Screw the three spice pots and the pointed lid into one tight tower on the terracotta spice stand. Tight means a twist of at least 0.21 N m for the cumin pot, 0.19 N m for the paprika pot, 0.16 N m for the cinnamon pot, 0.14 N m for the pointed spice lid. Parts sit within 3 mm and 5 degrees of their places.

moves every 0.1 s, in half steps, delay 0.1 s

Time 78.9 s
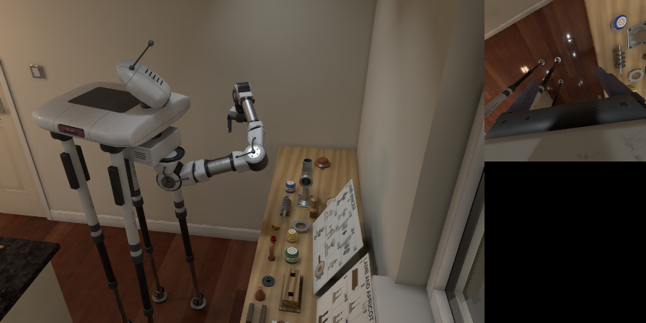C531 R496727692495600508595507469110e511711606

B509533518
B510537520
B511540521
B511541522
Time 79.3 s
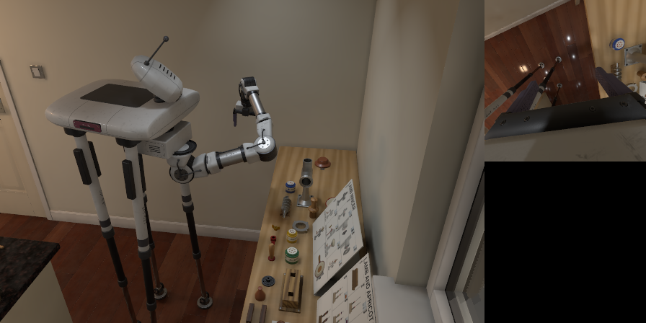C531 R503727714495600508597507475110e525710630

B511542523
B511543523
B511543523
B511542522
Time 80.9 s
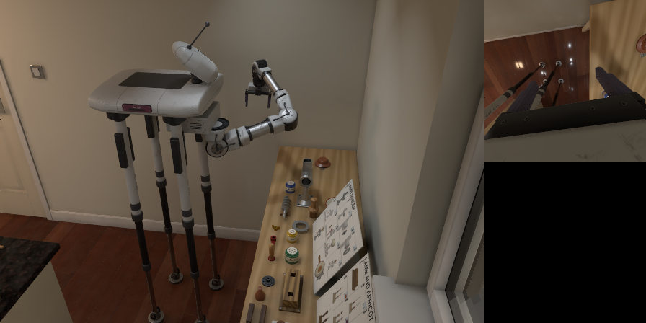C531 R516727773494600507599507492110e552710694

hold
hold
hold
R507494471497514490497e498462462
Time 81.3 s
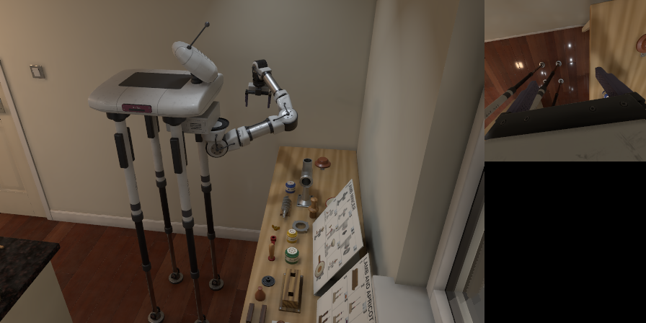C531 R516727773493600507599507492110e552710694

R516490439497530481492e490418418
R518484408501544481500e480402373
R519480389507552488487e478432357
R523480380510558491500e478468357
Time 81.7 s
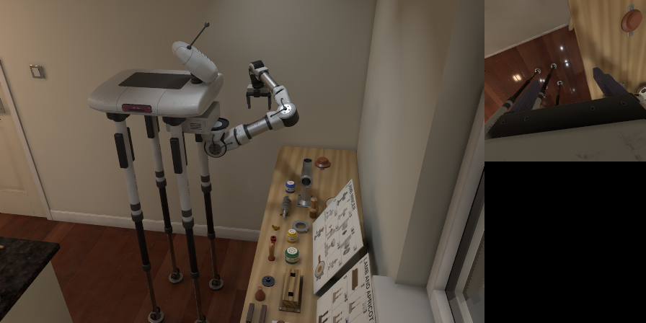C531 R520724755508599508593496463097e548694670

R526482377510560491496e472486361
R525486374508562490500e462492364
R524488372509562489500e452500367
R524490370507562488500e442506371
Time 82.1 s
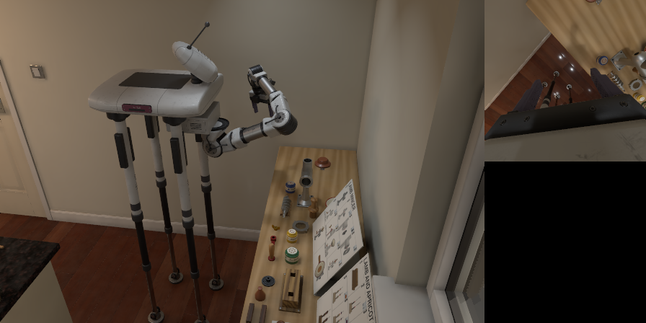C531 R525721728520598509566494426093e540692641

R525494368505562487495e433512376
R525496368503562486500e426516384
R523498367503562486500e419522392
R523500369502562486500
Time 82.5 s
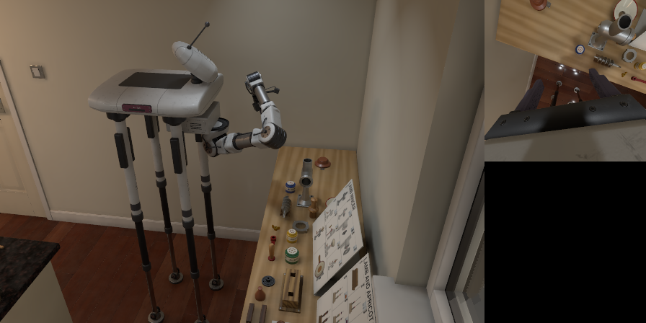C531 R530720700532595501526492404088e524696615

R524504372500560485497e377502403
R524514372499560487507e333478407
R520524370497560486500e319474425
R519536372495558485500e333484448
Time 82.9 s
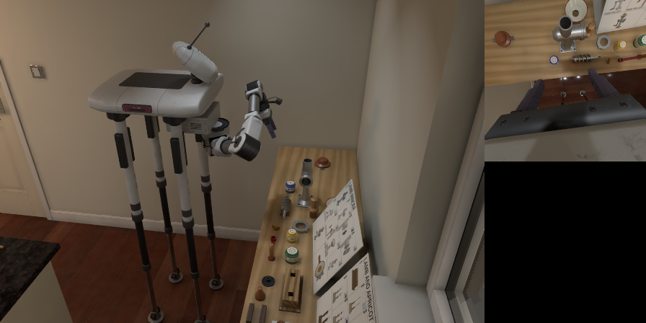C531 R535723673539591485480492402085e492694597

R520548376495556485500e365502467
R518556380494554487500e396518473
R515562383494552487497
R516566386494550487500
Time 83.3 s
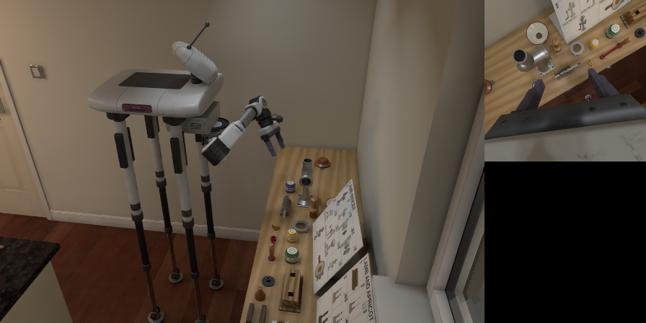C531 R538733650538587468447492416085e472695592

R515568387494550489496
R515568387491552490500
R513568387489552489500
R512566389489550489500
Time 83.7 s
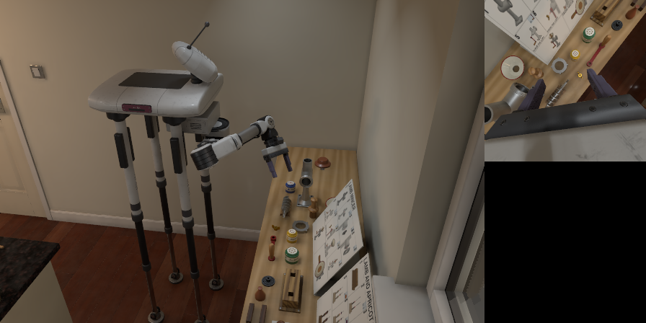C531 R542750622527581448416494446081e460700590

R512566389489550491500
R512568389489550491500
R514570389488550493503
R514570391488550493500
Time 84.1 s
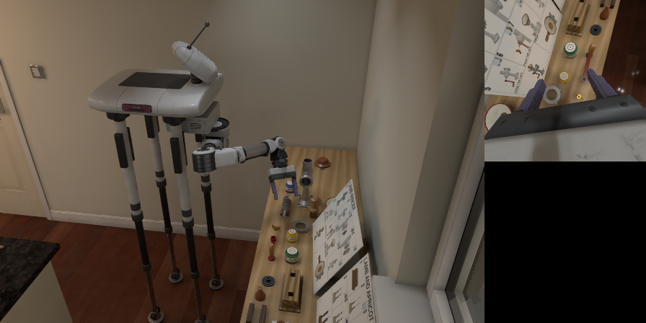C531 R544764598509575435402496481081e462705588

R513570393487550495497e545518495
R510566400488546497500e550512499
R510560411488540497500e549526496
R507554429491532496500
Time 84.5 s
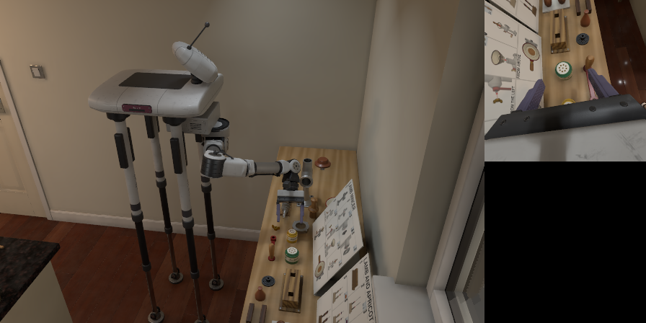C531 R545778576488569429401498515078e471709587

R506548447494524498500
R503538465496514500500
R504528480497506501500
R501516492
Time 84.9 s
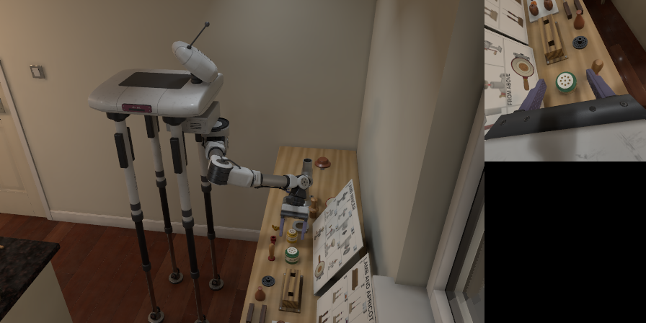C531 R546786568479567429404500528078e475715586

hold
hold
hold
R502522494
R504546489
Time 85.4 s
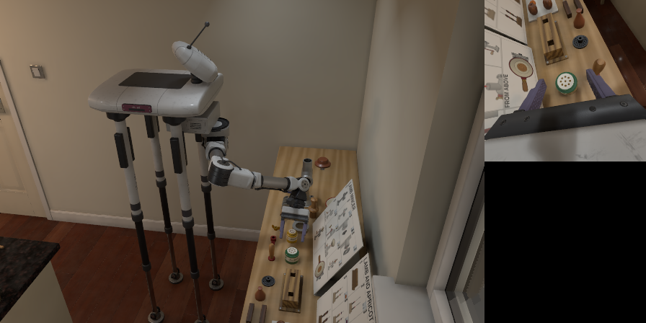C531 R546787567479567429404500528078e476716586

R504562484
R502564484
R499558482
R498548484
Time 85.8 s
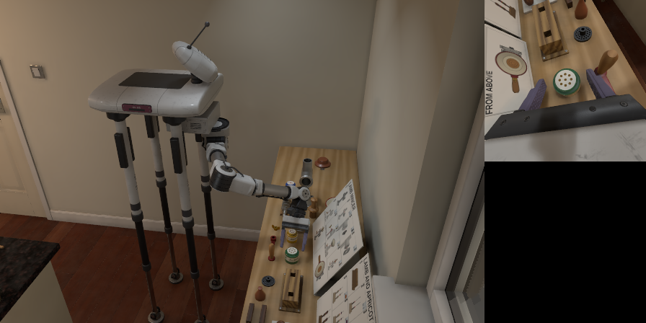C531 R546799564479567429404499528078e478723586

R496534488
R499522493501500498500
R500510496
R499504497
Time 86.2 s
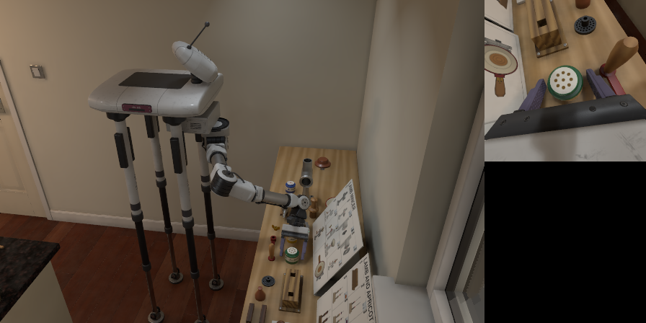C531 R546807562479567429404500528078e478727585

hold
R500500500500500500460
R500500500500500500460
R500500500500500500460
hold
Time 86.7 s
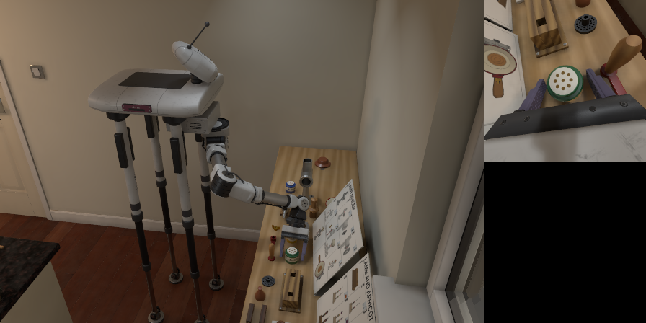C531 R546807561480567429404500528078e478728585

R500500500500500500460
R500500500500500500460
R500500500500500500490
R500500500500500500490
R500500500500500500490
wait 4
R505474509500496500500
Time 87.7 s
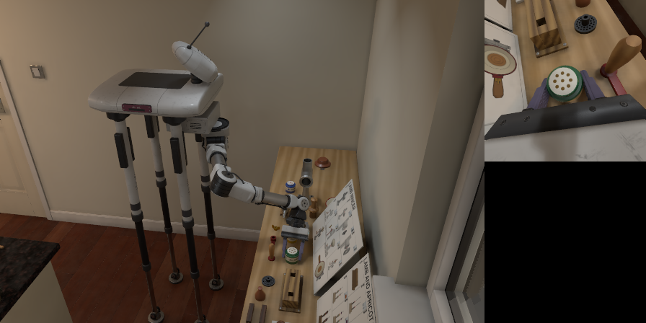C531 R545807561480567429404500528057e478728585

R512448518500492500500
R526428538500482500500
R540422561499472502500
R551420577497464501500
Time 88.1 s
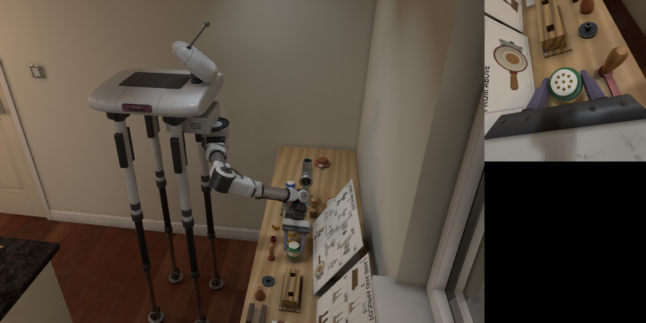C531 R548798565485567428402500521059e477722586

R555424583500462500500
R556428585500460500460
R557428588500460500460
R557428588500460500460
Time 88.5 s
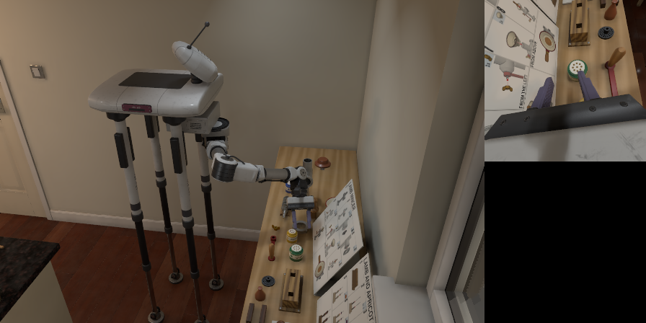C531 R560781583505567426400500493047e480711588

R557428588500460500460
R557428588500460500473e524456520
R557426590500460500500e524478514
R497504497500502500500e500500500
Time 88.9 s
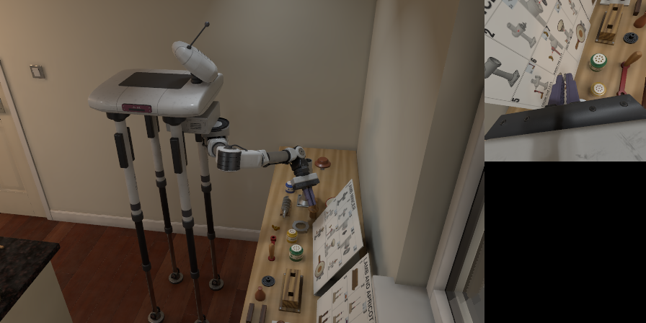C531 R572766602527567431407500464004e485702591

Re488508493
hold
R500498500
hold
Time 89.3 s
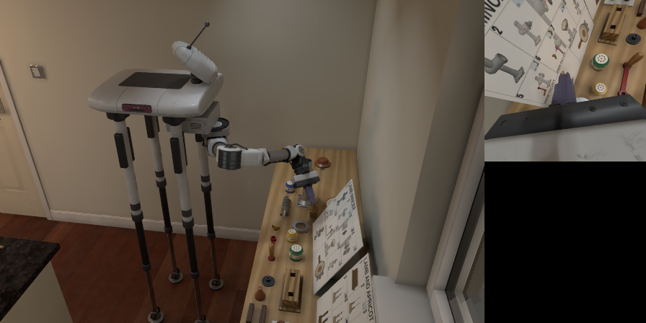C531 R572766601526567431407500464000e485702591

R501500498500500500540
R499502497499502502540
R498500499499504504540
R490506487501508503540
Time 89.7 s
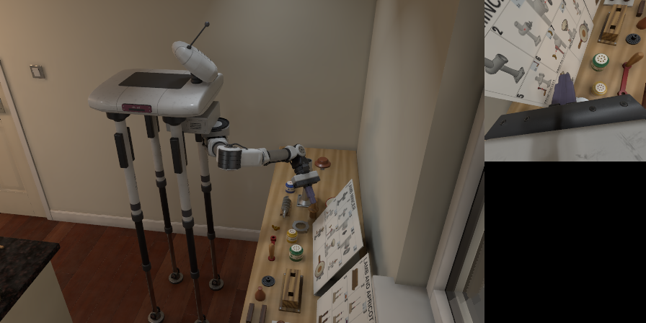C531 R572766601525567430406499465000e486702591

R480518470504510501540
R464532451508514501540
R454540438510520502540
R447544427512522503537
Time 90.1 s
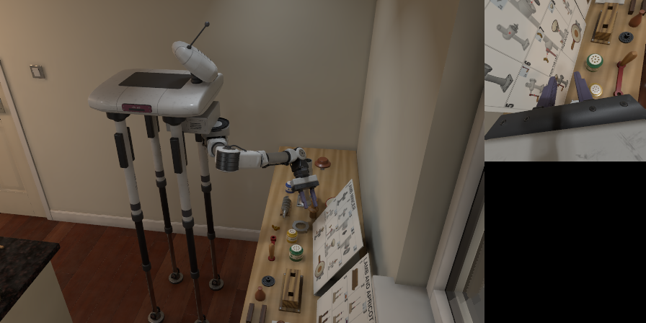C531 R568770596519569430404499472041e482704590

R446546425513522501500
R450544430511522500500
R457540440509520499500
R467538452506514500500
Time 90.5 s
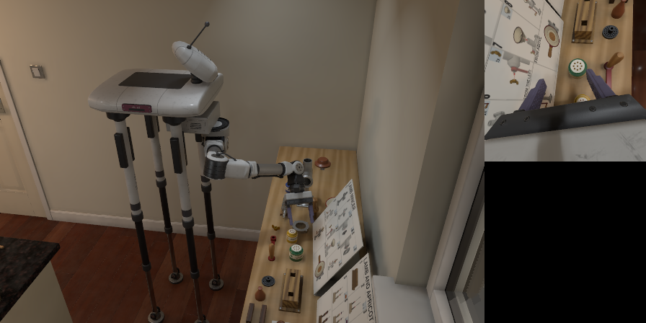C531 R555780579506576435401500490078e469711587

R476536464504510500500
R487530478
R494524487
R500514494500500500500
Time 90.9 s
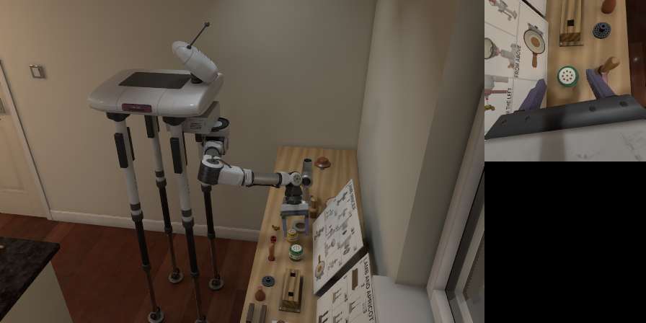C531 R551787572502578437400500496078e466714586

hold
hold
R500522494
R501544487
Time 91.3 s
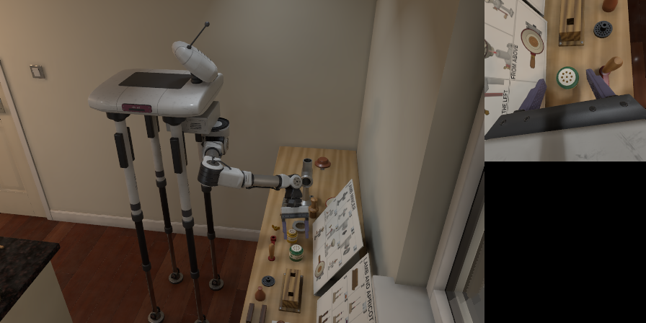C531 R551789571502577437400500496078e466716586

R500556483
R501558481
R500554483
R502544486
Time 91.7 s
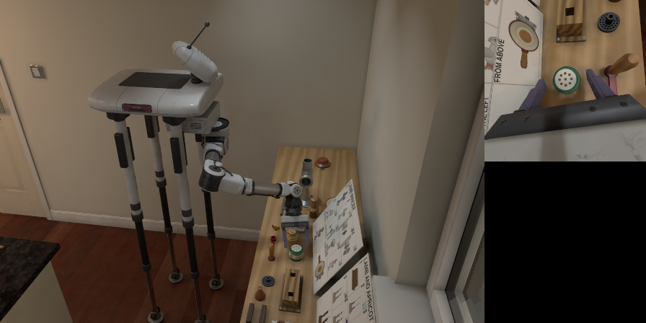C531 R551801567502578437400500496078e467723585

R502532490
R500520494
R499510497
hold
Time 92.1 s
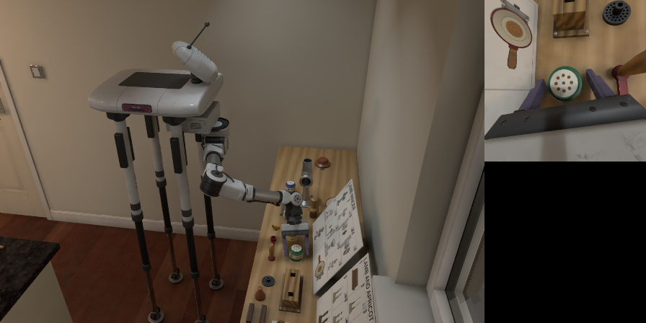C531 R551808565502578437400500496078e468727585

hold
R500500500500500500460
R500500500500500500460
R502500501500500500460
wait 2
R500500500500500500460
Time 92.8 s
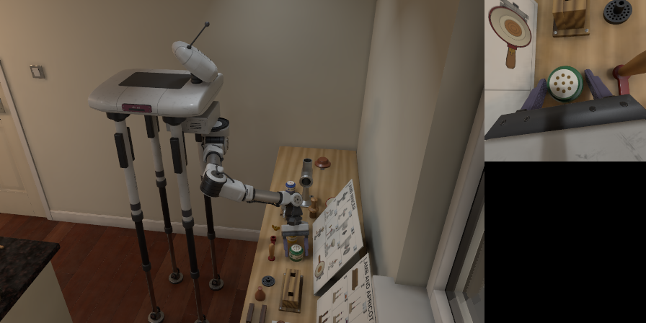C531 R551808565502577437400500496059e468727585

R500500500500500500490
R498500499500500500490
R498500499500500500490
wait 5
R501470503e497476501
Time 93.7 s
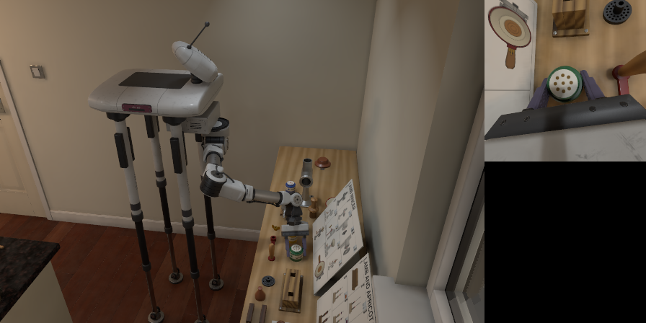C531 R551808565502577437400500496057e468727585

R503440508502498501500e490456503
R510414528502490501500
R519404549500482500500
R527404571498474499500
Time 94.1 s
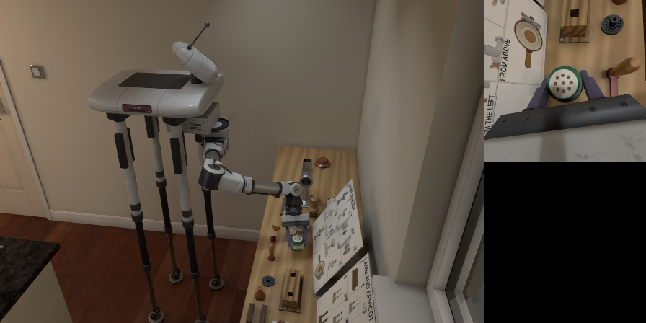C531 R554791571507578438401500489057e466716586

R532412586500468500500
R535418594500466500500
R538422597500464500500
R539426602500464500500
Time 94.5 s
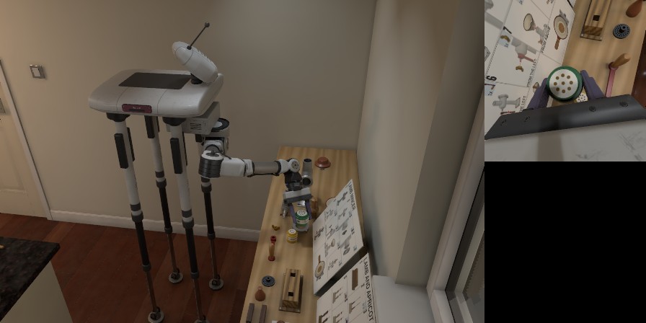C531 R561773591522578441406500465057e468706588

R539426602500464500500e525478508
R539426602500464500500e531494504
R537426601500464500500e533492505
R537426601500464500500e537478510
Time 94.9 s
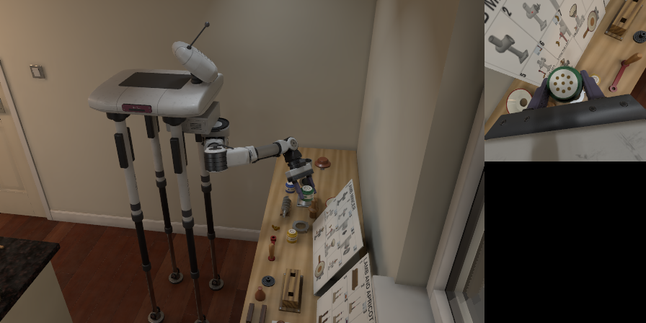C531 R568759610535578448417500444057e472702589

R539426602500462500500e546490510
R540428604500462500500e558508506
R539436606500462500500e562502512
R541446613500460500500
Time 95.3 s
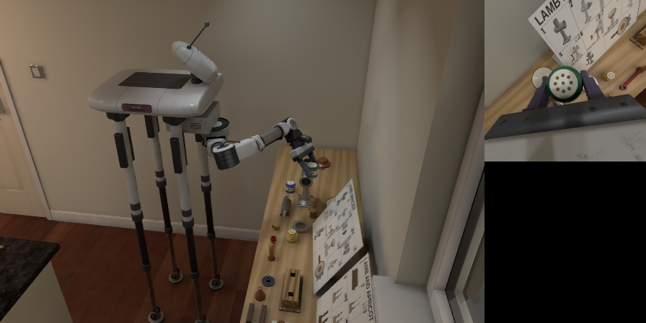C531 R577742635549578461439500421057e486700592

R540456620501458498500
R541470622501456498500
R542482625500456500500
R544494627500456500500
